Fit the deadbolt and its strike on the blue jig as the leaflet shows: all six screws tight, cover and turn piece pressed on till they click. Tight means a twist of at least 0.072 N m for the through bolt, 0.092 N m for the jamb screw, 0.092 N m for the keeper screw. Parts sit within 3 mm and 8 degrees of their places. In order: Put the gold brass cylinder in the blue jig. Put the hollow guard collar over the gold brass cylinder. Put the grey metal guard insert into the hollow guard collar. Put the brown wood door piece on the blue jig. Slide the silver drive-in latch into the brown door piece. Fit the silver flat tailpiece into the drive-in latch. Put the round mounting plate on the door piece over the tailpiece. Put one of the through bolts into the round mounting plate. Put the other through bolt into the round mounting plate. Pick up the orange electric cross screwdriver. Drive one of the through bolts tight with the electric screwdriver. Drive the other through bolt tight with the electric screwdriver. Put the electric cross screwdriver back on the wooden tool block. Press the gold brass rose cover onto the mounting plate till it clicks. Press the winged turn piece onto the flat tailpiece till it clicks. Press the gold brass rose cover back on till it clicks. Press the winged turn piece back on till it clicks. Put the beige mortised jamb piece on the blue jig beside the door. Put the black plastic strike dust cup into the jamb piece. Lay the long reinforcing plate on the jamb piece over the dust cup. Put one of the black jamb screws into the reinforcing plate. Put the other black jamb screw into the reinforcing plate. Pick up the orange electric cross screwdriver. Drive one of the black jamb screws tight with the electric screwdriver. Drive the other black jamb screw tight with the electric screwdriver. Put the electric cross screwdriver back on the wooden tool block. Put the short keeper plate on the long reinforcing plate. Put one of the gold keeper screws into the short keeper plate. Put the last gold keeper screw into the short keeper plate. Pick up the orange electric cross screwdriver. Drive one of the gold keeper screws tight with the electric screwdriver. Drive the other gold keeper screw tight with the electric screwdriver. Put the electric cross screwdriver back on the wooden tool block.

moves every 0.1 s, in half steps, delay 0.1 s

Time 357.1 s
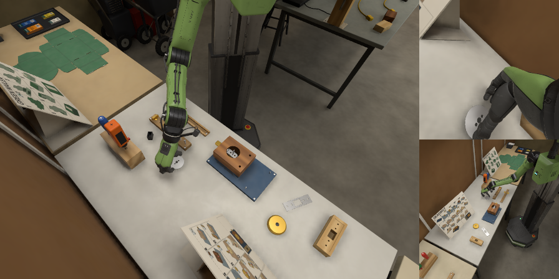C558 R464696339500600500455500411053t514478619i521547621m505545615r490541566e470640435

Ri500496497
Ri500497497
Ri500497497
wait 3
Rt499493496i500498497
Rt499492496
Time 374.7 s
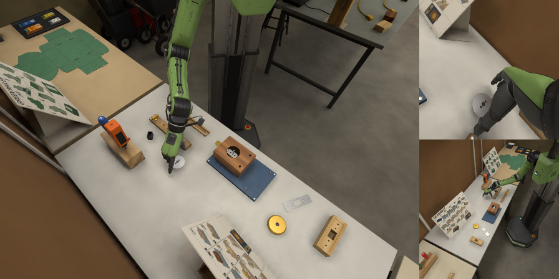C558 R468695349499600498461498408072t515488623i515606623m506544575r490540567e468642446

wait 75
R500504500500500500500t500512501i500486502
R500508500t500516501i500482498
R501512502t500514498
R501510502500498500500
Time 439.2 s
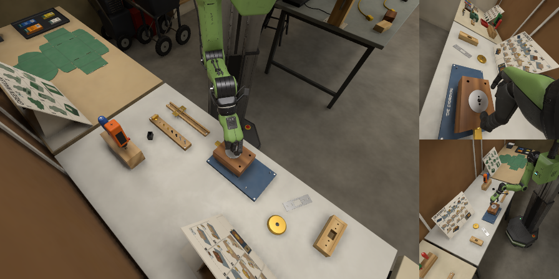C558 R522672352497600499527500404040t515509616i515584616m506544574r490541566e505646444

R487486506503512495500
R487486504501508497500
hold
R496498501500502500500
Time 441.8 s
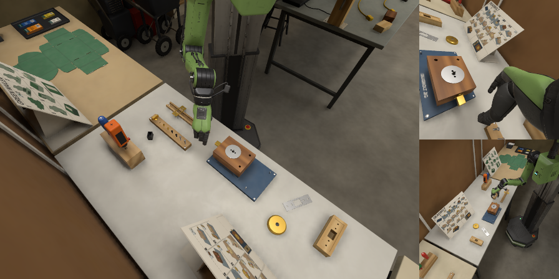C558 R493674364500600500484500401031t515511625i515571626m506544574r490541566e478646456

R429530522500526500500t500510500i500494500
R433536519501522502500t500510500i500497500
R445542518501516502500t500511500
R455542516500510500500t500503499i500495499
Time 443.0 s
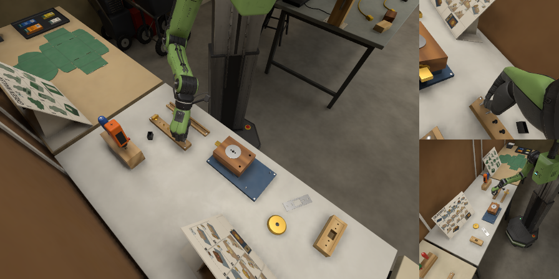C558 R475687370500600500466500406003t515534623i516560625m506544573r490540565e463640464

Rm500500501
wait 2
R500502500
R502506499500498500500
R502508499
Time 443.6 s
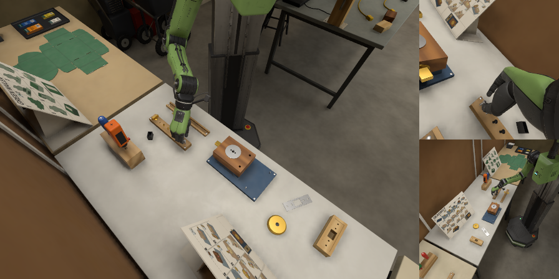C558 R475688370500600500466500406010t515529624i515564626m506544574r490540566e464640464

R502508499
R500508500500498500500
R500508500
R500510500
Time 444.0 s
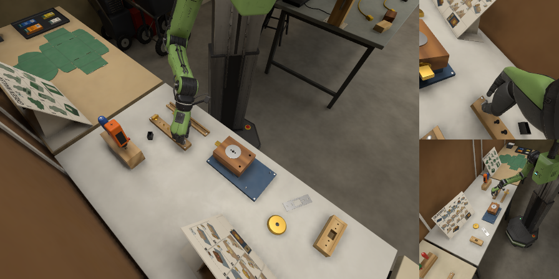C558 R476689369500600500468500405010t515529624i515564626m506544574r490540566e464641464

R500508500500498500500
R500504500
R500502500
hold
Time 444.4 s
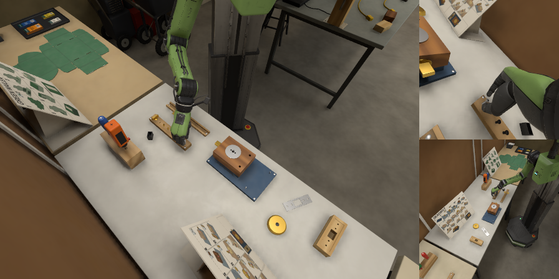C558 R476691369500600500468500405010t515529624i515564626m506544574r490540566e465641465

hold
Rt500505500i501495500
Ri501494500
Rt500505500i501493500
Rt500505500i500494500
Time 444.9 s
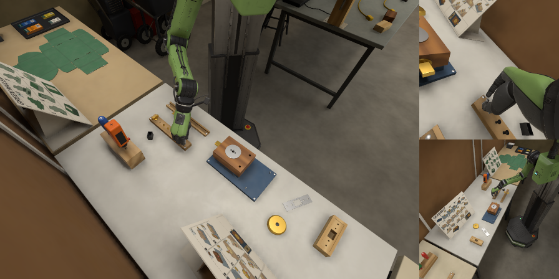C558 R476691369500600500468500405003t515533624i516559626m506544574r490540566e465641465

Ri500494500
Rt500505500i501494499
Rt500503499i501494498r500500499
Rt500505498i501494497m500500497r500500497
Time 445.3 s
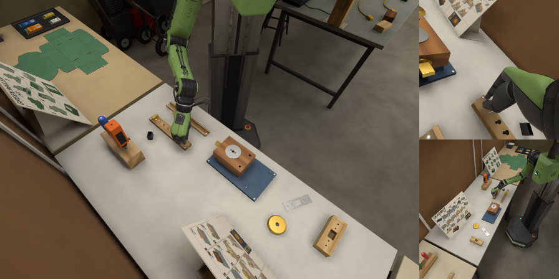C558 R476691369500600500468500405000t515535625i516555626m506544574r490540566e465641465

hold
Ri500497499m500500497r500500497
Rm500500497r500501497
Rm500500497
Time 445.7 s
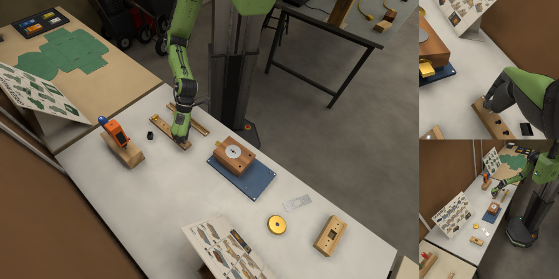C558 R476691369500600500468500405000t515536624i516555626m506544571r490540562e465641465

Rt501503499i501495498
hold
hold
hold
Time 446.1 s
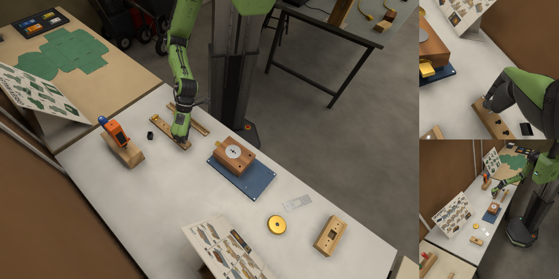C558 R476691369500600500468500405000t516536624i516554625m506544568r490541561e465641465

hold
hold
R498492501500502500500
R499484503
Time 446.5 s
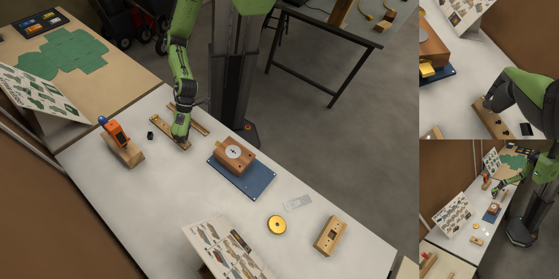C558 R476691369500600500468500405000t516536624i517554625m506544568r490541561e465641464

R501480502500504500500
R501482502t499502499
R500480500500504500500i500499500
R502480499t499500501i500501501m500500506r500499505
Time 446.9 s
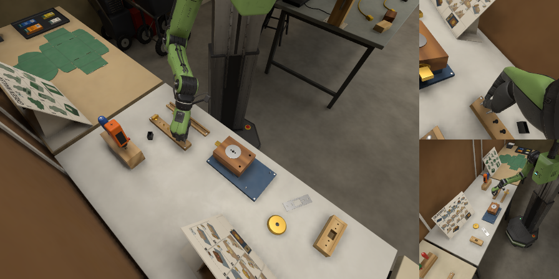C558 R475687370500600500466500406000t516538623i517551624m506544568r490541561e463640464

R501482497500502500500t500502501i500499501
R501482497500502500500t500502501
R500482500500504500500t500504500
R500484500t500503499i501496499
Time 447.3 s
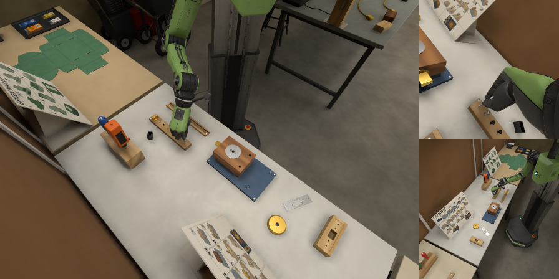C558 R476683369500600500464500407000t515539625i517552626m506544574r490540565e463640463

R500490500500502500500t500508497i501492497m500500498r500500498
Rt500508497i501491497m500500497r500500497
Rm500500497r500500497
Rm500500497r500500497
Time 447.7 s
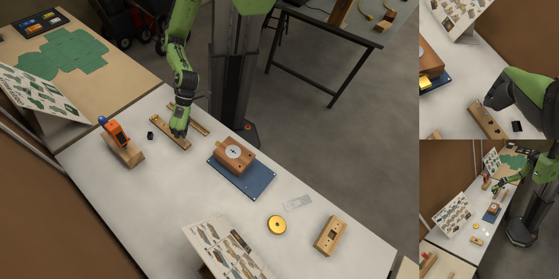C558 R476681369500600500463500407000t515540624i517551625m506544572r490540563e462640463

Rm500500497
Rt501502500i500502501m500499502
Rt500485503i499521504m499499520
Rt500470503i501542502m498525547r500500502
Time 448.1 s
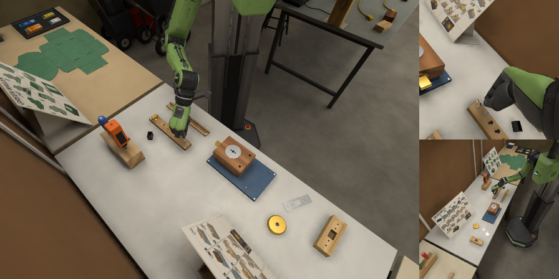C558 R476681369500600500463500407000t515539625i517552626m506543572r490540561e462640463

Rt501460501i504547499m499549549r500500504
Rt501464497i506531497m501559531r500500505
Rt500475495i505518496m501539509
Ri504509497m501519500
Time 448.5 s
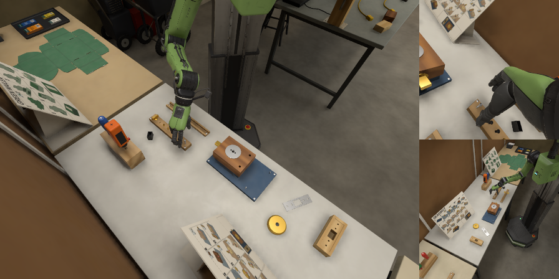C558 R476681369500600500463500407085t516496626i521599626m505595626r490540565e462640463

Rm501507500
hold
hold
Ri500500501
hold
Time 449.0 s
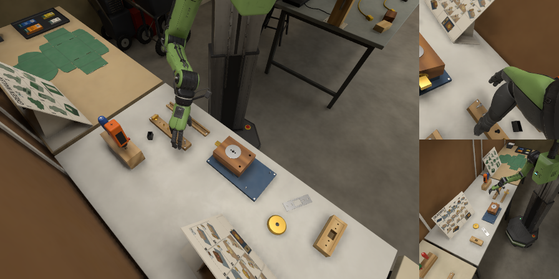C558 R476681369500600500463500407096t515488623i524606624m507606625r490540566e462640463

hold
R502506499500498500500t500510502i500496501m500496500
R502512499t500518502i500490501m500488500
R503516501500496500500t500516501i500490500
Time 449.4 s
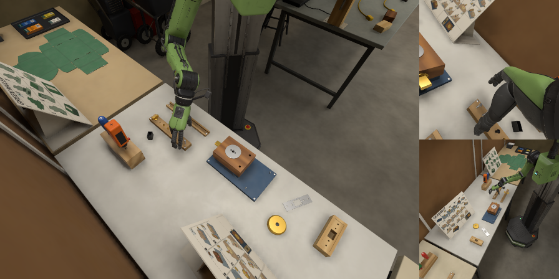C558 R476682369500600500463500407096t515490623i524603625m507606625r490540566e462640463

R503516501t500511500i500493499m500488500
R502516499500496500500t500511500i500493499m500488500
R500516500t500514500i500489500m500488500
R500514500500498500500t500514500i500488500m500488500
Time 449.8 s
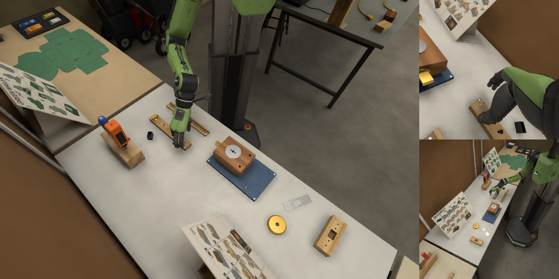C558 R476686369500600500466500406063t515511625i524589625m507587625r490540566e464640464

R500512500500498500500t500510500i500489500m500488500
R500508500t500509500i500488500m500488500
Rt500509500i500488500m500488500
Rt500505500i500487500m500489500
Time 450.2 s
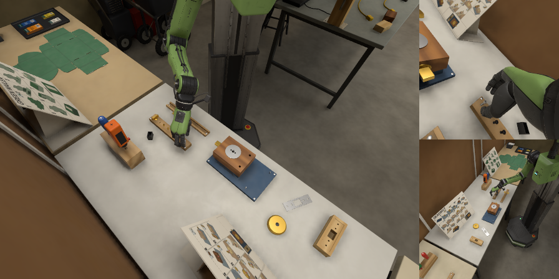C558 R476688369500600500467500406033t515524625i524573626m507572626r490540566e464641464

Rt500504500i500494500m500494500
Rt500501499i500499499m500499499
Rt501510497i499496498m500496498r500500499
Rt500504499i500497499m500497499
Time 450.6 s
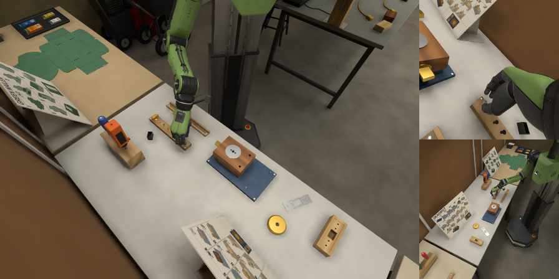C558 R476688369500600500467500406020t515529624i524565625m507565625r490540566e464641464

Rt501511497i499493499m499493498r500500498
Rt502518493i499490497m499490496r500500497
Rt502520492i499489497m499490496r500500497
Rt499489504i501505502m501506503r500500502
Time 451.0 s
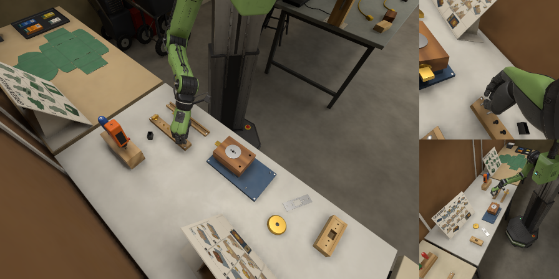C558 R476688369500600500467500406000t517545619i522556623m506555622r490540563e464640464

Rm501509504
hold
hold
hold
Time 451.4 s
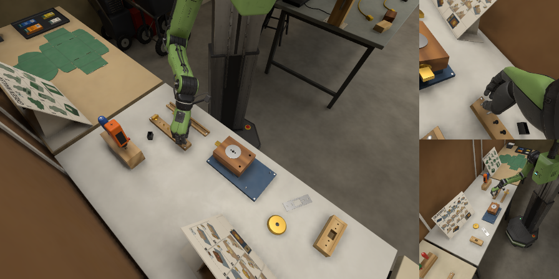C558 R476688369500600500467500406015t515532624i524562625m506562625r490540566e464640464

hold
R501504502496496501500
R501506504494492502500
R500508506492490502500
R500508506492490502500
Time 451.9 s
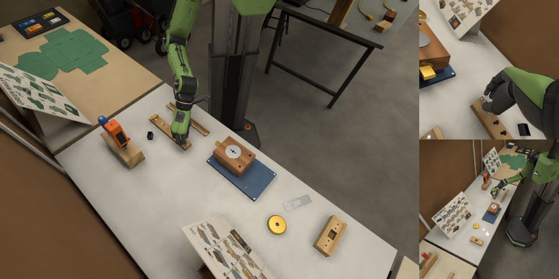C558 R476688370499600498471498404016t515531625i524562625m506562625r490540566e463640466

R501508504
R501508502498496501500
R502508499
R500508500
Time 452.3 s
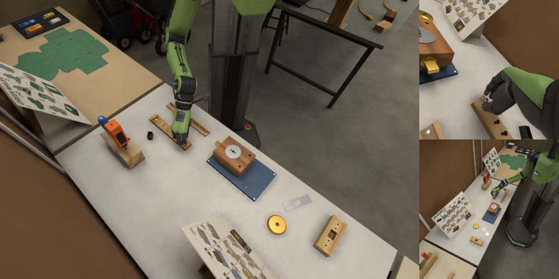C558 R476690370499600495475494403016t515531625i524562625m506562625r490540566e463639468

hold
R500502500
hold
R502500499
hold
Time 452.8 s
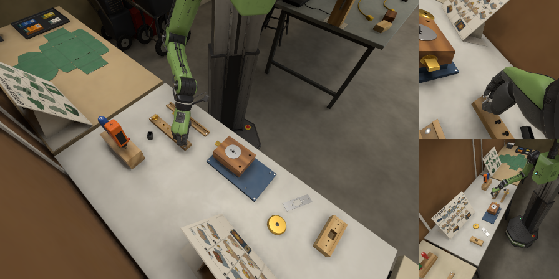C558 R476691370499600495475495403016t515531625i524562625m506562625r490540566e463640468

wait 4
R500500500
R498500501
hold
R497500499
hold
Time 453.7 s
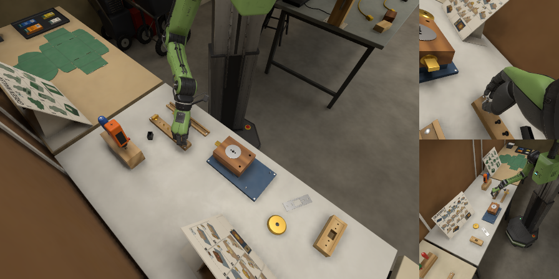C558 R476691370499600495475494403016t515531625i524562625m506562625r490540566e463639468

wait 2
Rt500507500i500495500m500495500
hold
Rt500507500i500495500m500495500
Rt500506500i500495500m500495500
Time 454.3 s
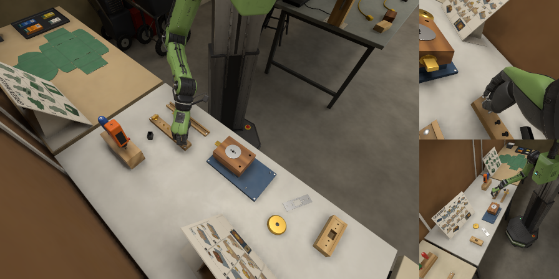C558 R475691370499600494475494403008t515536625i524559625m507559625r490540566e463639468

Rt500506500i500495500m500495500
Rt500501499i500494500m500497500
Rt500506498i499498499m500499499
Rt501511496i499497498m499497498r500500498
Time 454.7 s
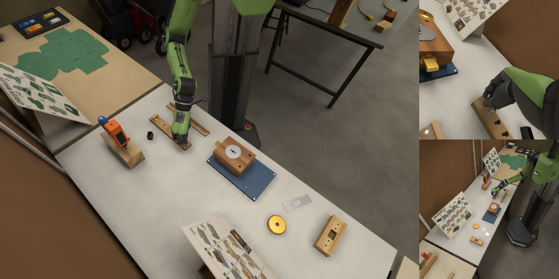C558 R475691370499600494475494403001t515539626i524555626m507555626r490540566e463639468

Rt501513496r500500497
Rt501510497
Rr500500497
Rt500509497i499496499r500500497
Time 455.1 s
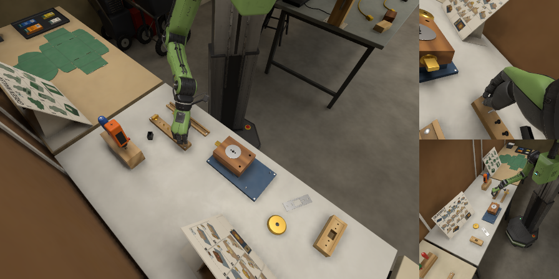C558 R475691370499600495475494403000t516541625i524555625m506555625r490541563e463639468

hold
Rr500500497
hold
hold
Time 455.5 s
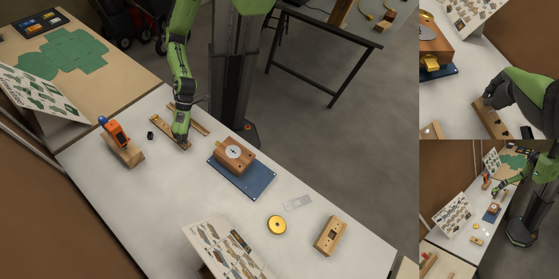C558 R475691370499600495475494403000t515541625i524554625m506555625r490541560e463639468

R500500500r500501498
R501500504
R499496503
R498494501t500506498i499498499m500498499r500501499
R500492500500502500500r500501500
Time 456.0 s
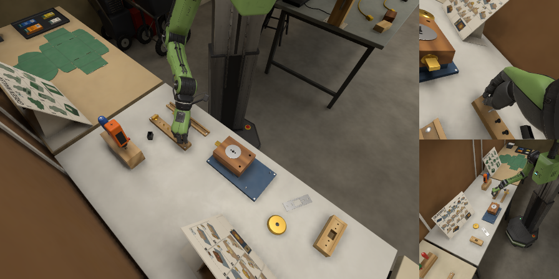C558 R475691371499600495475494403000t515542624i524554626m506554625r490542557e462639469

R502490499
R500492500
R500494500r500500501
hold
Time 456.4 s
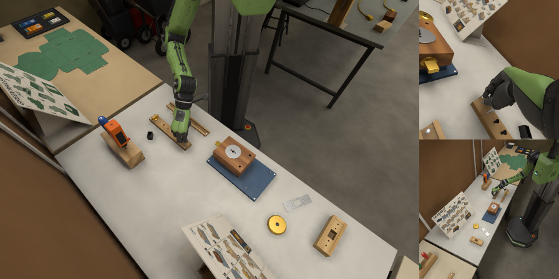C558 R475689371499600495474494404000t515543624i524555626m505554625r490542557e462639468

R500498500
hold
hold
R500504500t501506498
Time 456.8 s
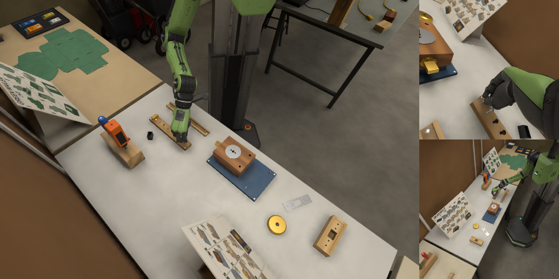C558 R475689371499600495474494404000t515543624i524555626m505554625r490542558e462639468

R500508500i499496499
R500512500500498500500m501498499
R503512501r500500499
Ri499496498m500498499
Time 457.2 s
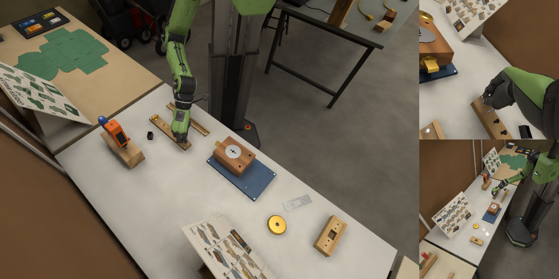C558 R475690371499600494475494403000t515544624i524555626m506554624r490542558e462639469

R500504500t500506498
Rt500507498
Rr500501499
Rt501506498
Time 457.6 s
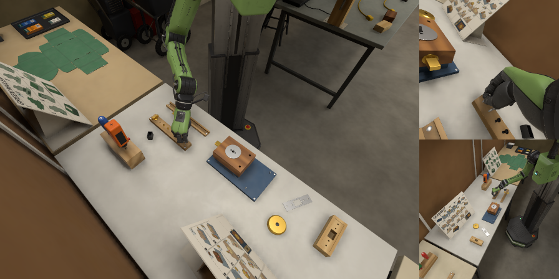C558 R476691371499600495475495403000t515545623i524552624m506552623r490542557e462639469

Rt501502499i499501500m500502501r500499501
Rt500495500i500504501m501505501r500499505
Rt500490501i501507501m501507502r500496507
Rt499490501i501507501m501507502r500498507
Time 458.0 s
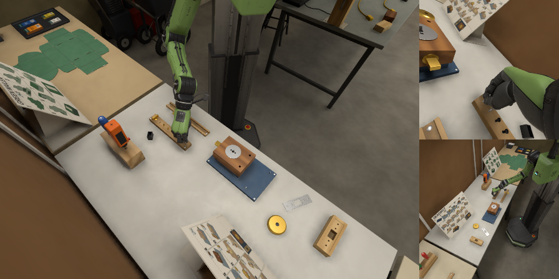C558 R476691371499600495475495403000t515541624i523554624m506553623r490541561e462639469

Ri500506501m501508503r500499505
Rt500498500i500506501m501508503
Ri499503501
Ri500500501m500502500
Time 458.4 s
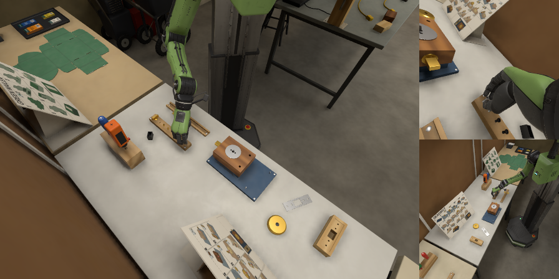C558 R475691371499600495475495403011t515535624i524561625m507561626r490540566e462639469

Ri500498500m499498499
hold
hold
Rm500499500
hold
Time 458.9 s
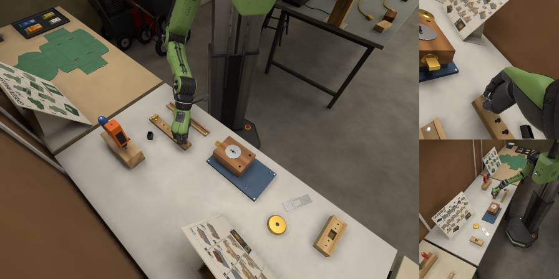C558 R476691371499600495475495403009t515535624i524559625m506560625r490540566e462639469

R500500500
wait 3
Rt500504500i500495500m500496500
Rm500495500
Rt500504500i500494500m500495500
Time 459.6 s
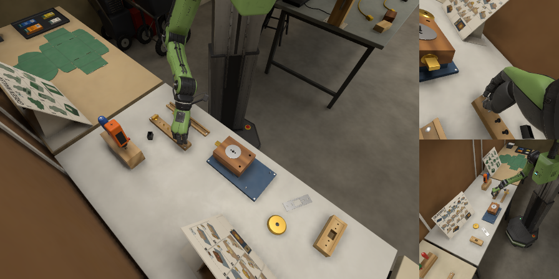C558 R475691371499600495475495403005t515537624i524557626m506557625r490540566e462639469

R499500498t500504500i500494500m500495500
Rt500503499i499498499m500499499
R500500500i499499499r500500498
Rt500503498i499499498r500500497
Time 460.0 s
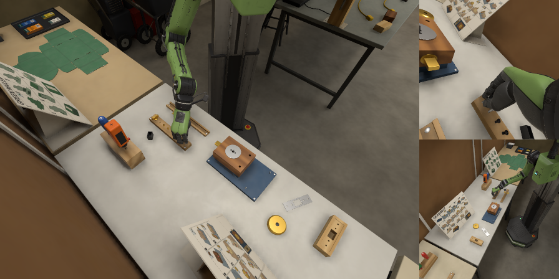C558 R475691371499600494475494403001t515538625i523552626m506555625r490540565e462639468

hold
Rt501505499i500498498m500497499r500501498
hold
hold
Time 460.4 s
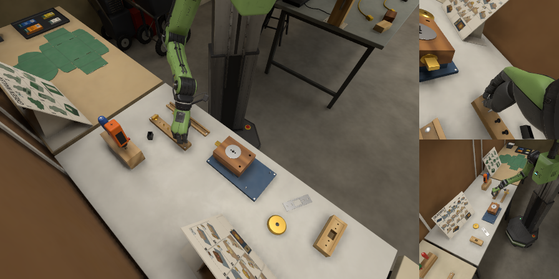C558 R475691371499600495475494403000t515539624i524553625m506555625r490541562e462639469

hold
hold
hold
hold
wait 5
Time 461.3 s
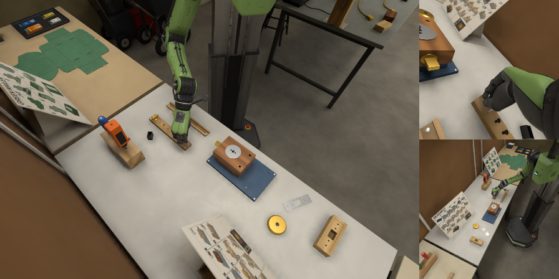C558 R475691371499600495475494403000t515539624i524553625m506554625r490541562e462639469

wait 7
R500494500
R500488500500502500500
R500484500
R500486500500502500500
R499486498500502500500
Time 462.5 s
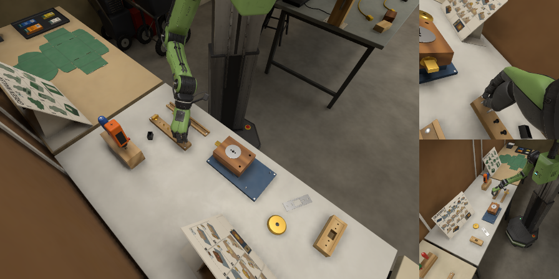C558 R475689371499600495474494404000t515539624i524553625m506554625r490541562e462639468

R500488500
R500486500500502500500
R500486500
R499486498500502500500
